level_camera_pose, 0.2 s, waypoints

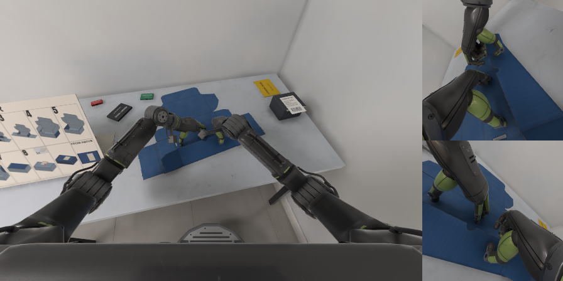R 28 585 434, -1 100 5, -29 -5 96, 21, tips 16 22 105, 17 72 107, 6 44 75, -9 40 66, -21 39 59. L -82 602 427, 2 100 2, -90 3 -43, 96, tips 15 9 123, 21 -106 124, 4 -102 125, -13 -107 122, -28 -105 102. Base. Head 0 55. Camera 1418, 0 82 57, 100 0 0
R507646359499600505471495596021t500500500i500500500m500500500r500500500l500500500 L480651357502600502410503457096t500500500i500500500m500500500r500500500l500500500 B500500500 E500500

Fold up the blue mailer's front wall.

R507648359499600505472495596021t501500503 L479652356500600500409500458096t501499500m501502501
